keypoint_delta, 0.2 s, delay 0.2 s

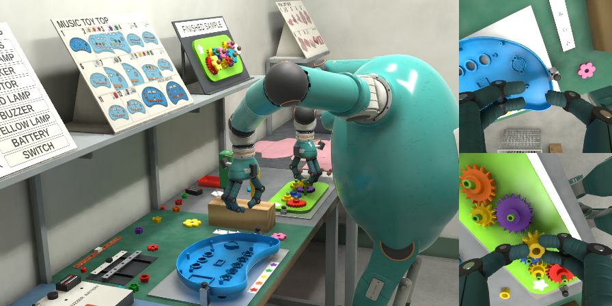R 232 615 1942, 0 100 0, 61 0 -79, 12, tips 0 -16 128, 12 12 131, -12 15 131. L 24 554 1529, 0 100 0, 74 0 68, 25, tips 0 21 130, 12 -20 131, -12 -20 130. Base. Camera 677, -1 25 97, 100 3 0

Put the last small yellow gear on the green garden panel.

R504508501508499490494499509t500506497i500494497m500494496 L500500500t500500500i500500500m500501500 B500500500
